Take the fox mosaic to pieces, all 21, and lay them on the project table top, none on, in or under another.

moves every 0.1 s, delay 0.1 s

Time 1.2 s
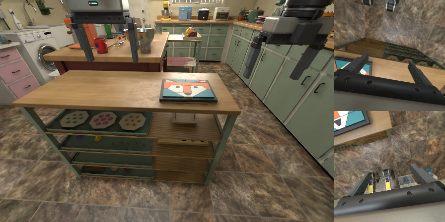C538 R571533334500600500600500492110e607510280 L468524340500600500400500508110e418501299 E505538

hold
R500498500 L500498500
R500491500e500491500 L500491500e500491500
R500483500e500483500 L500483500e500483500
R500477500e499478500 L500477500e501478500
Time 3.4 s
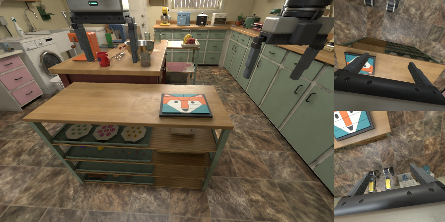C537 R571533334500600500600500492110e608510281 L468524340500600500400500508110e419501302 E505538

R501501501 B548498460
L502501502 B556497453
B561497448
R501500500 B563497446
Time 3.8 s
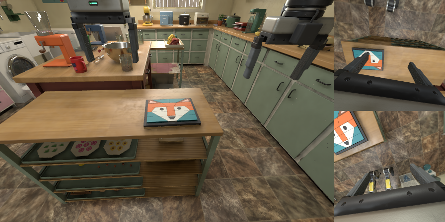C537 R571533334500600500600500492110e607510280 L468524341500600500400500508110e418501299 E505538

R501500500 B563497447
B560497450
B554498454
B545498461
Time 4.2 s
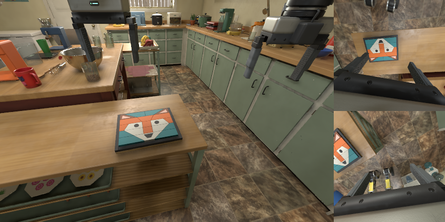C538 R571533334500600500600500492110e607510280 L468524341500600500400500508110e418501299 E505538

B534499470
L499499498 B523499480
R499499499 B510500491
hold
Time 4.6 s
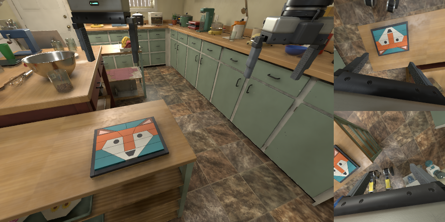C538 R571533334500600500600500492110e607510280 L468525340500600500400500508110e418501299 E505538

R498499499
hold
hold
hold
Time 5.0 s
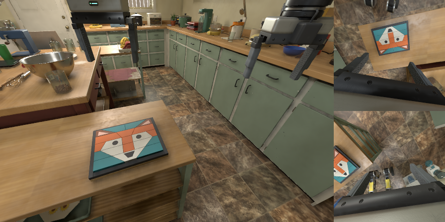C537 R571533334500600500600500492110e607510280 L468524340500600500400500508110e418501299 E505538

hold
E505501
E526506
E558514
E589522
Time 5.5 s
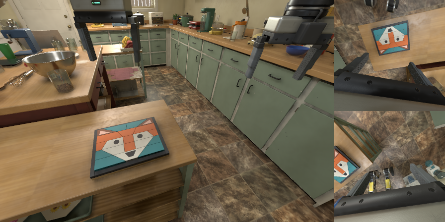C538 R574533333500600500599500489110e608510277 L471524342500600500401500511110e420501302 E506538

E606526
E603525
E580519
hold
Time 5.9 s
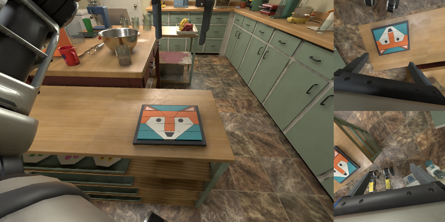C544 R608531297500600500587500450110e618508233 L517522346500600500413500550110e455499330 E530544

hold
hold
hold
hold
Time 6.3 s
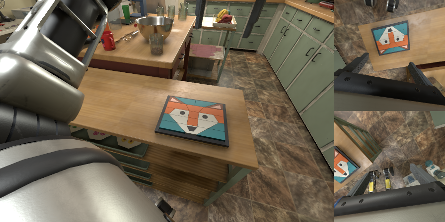C546 R618531280500600500578500437110e617507215 L536522343500600500422500563110e471498337 E539546

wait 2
L495508499500493500460e491499501
L490516497500485500460e482498501
L488519497500482500460e478496500
L488519497500481500472e478493498
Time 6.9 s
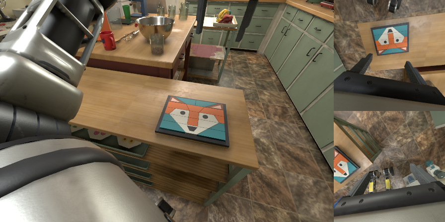C546 R618531280500600500578500437110e617507215 L534525342500600500416500554075e468498337 E539546

L488519497500481500500e479494498
L488519497500481500500e482500500
L488519497499482500500e484506502
L488519498500482500500e485507502
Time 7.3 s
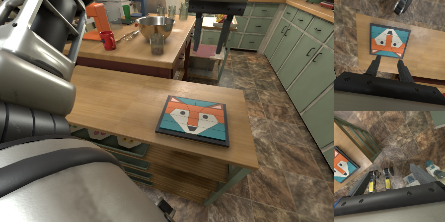C546 R618531280500600500578500437110e617507215 L529534341500600501404500528047e459497337 E539546

L488519498500481500500e485508502
L488518497500481500500e485506501
L488519497500482500500
L487519497500482500500
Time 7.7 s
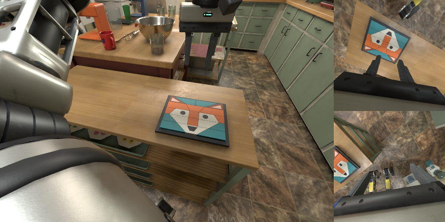C546 R618531280500600500578500437110e617507215 L523543340500600500400500497047e451500337 E539546

L487520498500481500500
L487519498500481500500
L487519497500482500500
L487519497500482500500
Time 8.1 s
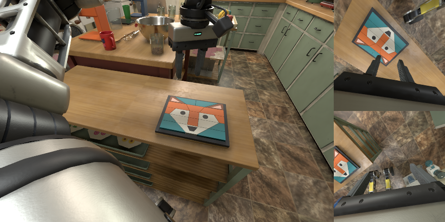C546 R618531280500600500578500437110e617507215 L518550339500600500404500472047e446503338 E539546

L487519498499481500500
L487519498500481500500
L488519498500482500500
L488519497500482500500
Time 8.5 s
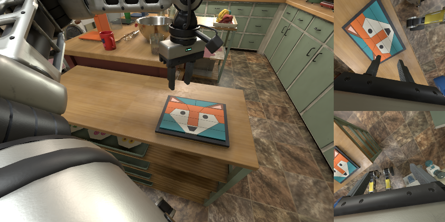C546 R618531280500600500578500437110e617507215 L512559338500600500416500446047e440507337 E539546

L490517497500481500500
L491515498500481500500
L492513498500482500500
L492513498500482500500
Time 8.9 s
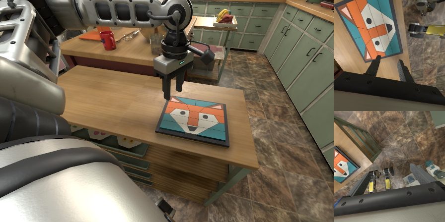C546 R618531280500600500578500437110e617507215 L507567337500600500437500423047e434511337 E539546

L489519498500483500500
L485527498500483500500
L480536496500484500500
L477541495500485500500
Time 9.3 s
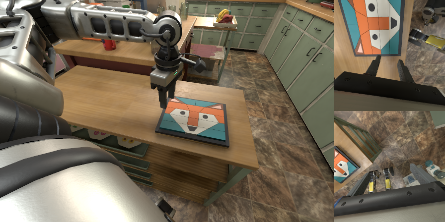C546 R618531280500600500578500437110e617507215 L503575336500600500456500410047e431515336 E539546

L480536495500487500500
L486527496500490500500
L493515498500494500500
L498507499
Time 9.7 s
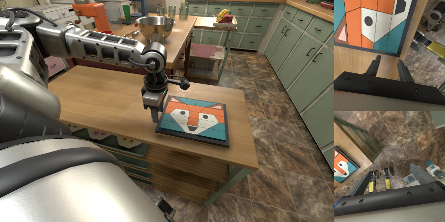C546 R618531280500600500578500437110e617507215 L494590334500600500474500403047e424522333 E539546

hold
L501500500
hold
hold
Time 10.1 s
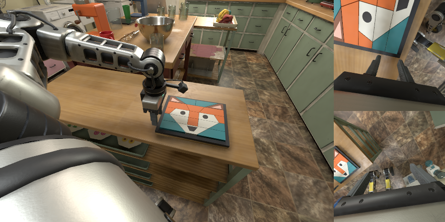C546 R618531280500600500578500437110e617507215 L494592334500600500476500403047e423522333 E539546

L500507499500501500500e502497501
L499514499
L499515499500501500500
L500513499
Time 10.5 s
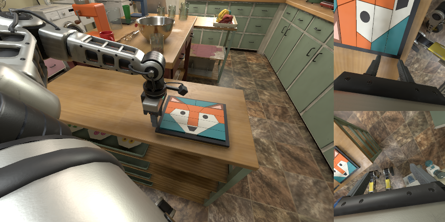C546 R618531280500600500578500437110e617507215 L494596333500600500475500403047e424522333 E539546

L503508499
L505503499
L506500498
L506500498
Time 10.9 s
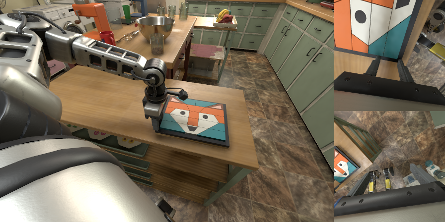C546 R618531280500600500578500437110e617507215 L495599333500600500475500403047e426523334 E539546

L507500499
L507500499
hold
hold
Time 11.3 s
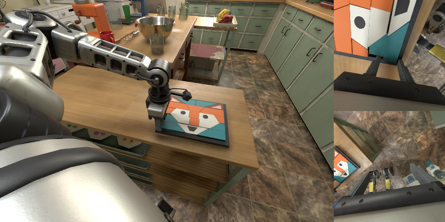C546 R618531280500600500578500437110e617507215 L498599332499600500475500403047e429522336 E539546

hold
L500500500500500500480
hold
hold
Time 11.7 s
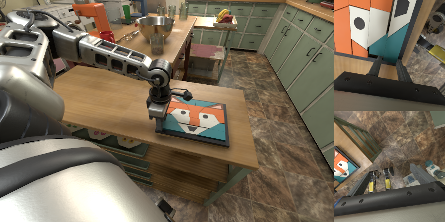C546 R618531280500600500578500437110e617507215 L498599332499600500475500403036e429522336 E539546

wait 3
L500497500
L499492500
L499483500
L499474499
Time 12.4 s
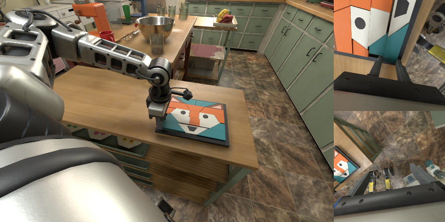C546 R618531280500600500578500437110e617507215 L498597332499600500475500403036e429522336 E539546

L495473504
L487477513500500500500
L477487523
L470498531
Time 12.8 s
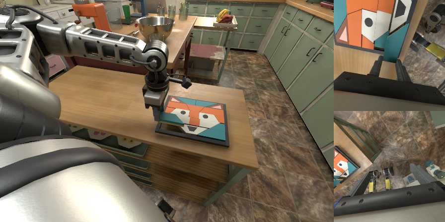C546 R618531280500600500578500437110e617507215 L495586335500600500475500403036e424520333 E539546

L466505535
L465508535
L465509533
L467512530
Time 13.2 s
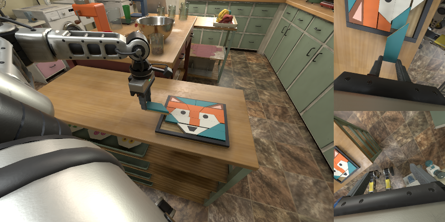C546 R618531280500600500578500437110e617507215 L479588351500600500475500403036e411526324 E539546

L475518523
L486527513
L495528505
L499523501
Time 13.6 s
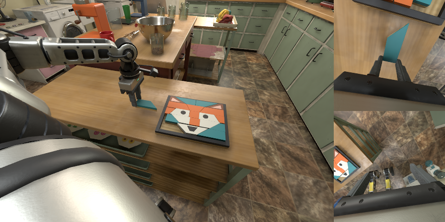C546 R618531280500600500578500437110e617507215 L470597359500600500475500403036e410528323 E539546

L501514500
hold
hold
hold
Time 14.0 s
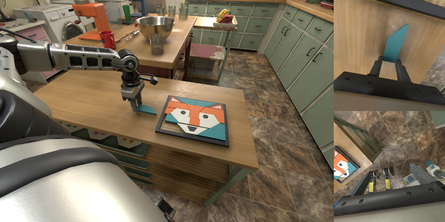C546 R618531280500600500578500437110e617507215 L470602359500600500475500403036e410528324 E539546

hold
L500500500500500500514
L500500500500500500511
hold
hold
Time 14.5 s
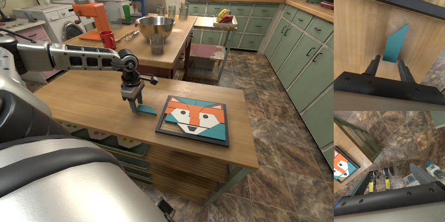C546 R618531280500600500578500437110e617507215 L470602359500600500475500403049e410528324 E539546

L500498499
L501486499
L504474496
L518476487499500500500
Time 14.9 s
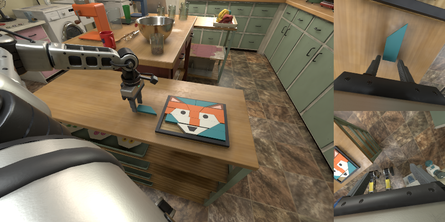C546 R618531280500600500578500437110e617507215 L470600359500600500475500403047e410528323 E539546

Re500501500 L533486476e516490514
L542495469498500501500
L544499465
L546502464498500500500
